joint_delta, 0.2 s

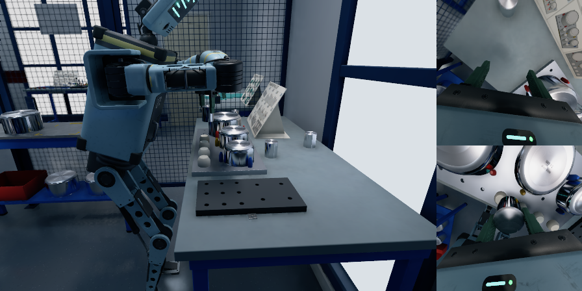R joints 110 5 -82 115 93 -97 68, 306 45 187, 2 0 -100, 67 -75 1, 55. L joints 142 88 -114 121 -94 93 -114, 383 466 191, 14 10 -99, 57 -82 -1, 80. Torso joints 462. Base. Camera 313 -1042 406, 3 94 -34, 100 -4 -1

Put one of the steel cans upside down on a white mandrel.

R467462463495457527498492 L500499500500500500501500 B500500500
